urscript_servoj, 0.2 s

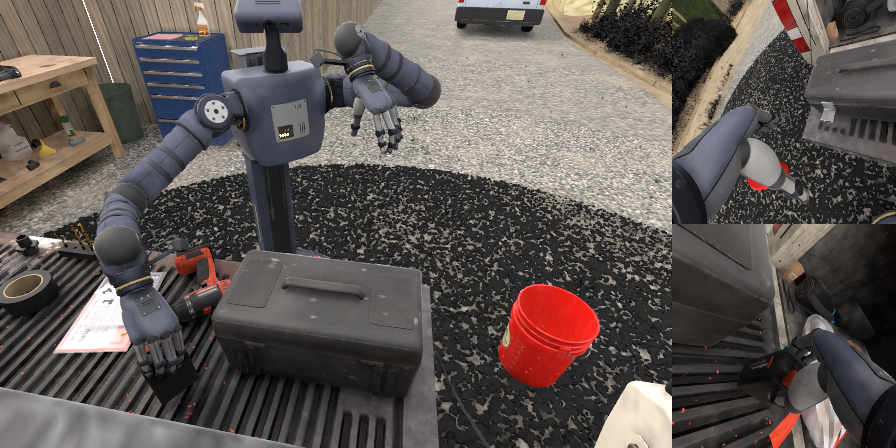R joints 30 61 -11 81 62 -63 -20, 593 -543 119, 13 -18 -97, 97 23 9, 40, tips 16 18 124, 20 73 125, 4 73 125, -12 73 122, -28 74 109. L joints 99 15 -60 103 66 -115 75, 491 7 374, 0 0 -100, -100 0 0, 96, tips 15 12 123, 21 -106 124, 4 -106 125, -13 -107 122, -28 -104 102. Torso joints 655. Camera 1073 -499 702, -65 46 -60, 58 82 0
servoj([0.5296, 1.0629, -0.1850, 1.4090, 1.0885, -1.0984, -0.3486]) # right
rq_move(148) # right
set_thumb([0.016, 0.018, 0.124]) # right
set_index([0.020, 0.073, 0.125]) # right
set_middle([0.004, 0.073, 0.125]) # right
set_ring([-0.012, 0.073, 0.122]) # right
set_little([-0.028, 0.074, 0.109]) # right
servoj([1.7258, 0.2589, -1.0499, 1.7900, 1.1480, -2.0104, 1.3093]) # left
rq_move(0) # left
set_thumb([0.015, 0.012, 0.123]) # left
set_index([0.021, -0.106, 0.124]) # left
set_middle([0.004, -0.106, 0.125]) # left
set_ring([-0.013, -0.107, 0.122]) # left
set_little([-0.028, -0.104, 0.102]) # left
set_torso([0.655])

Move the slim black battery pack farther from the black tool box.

servoj([0.4265, 1.1008, -0.1506, 1.5156, 0.9721, -1.0879, -0.1069]) # right
rq_move(188) # right
set_thumb([0.015, 0.050, 0.114]) # right
set_index([0.020, 0.056, 0.121]) # right
set_middle([0.004, 0.065, 0.122]) # right
set_ring([-0.012, 0.069, 0.121]) # right
set_little([-0.027, 0.072, 0.109]) # right
servoj([1.7252, 0.2607, -1.0493, 1.7932, 1.1481, -2.0110, 1.3105]) # left
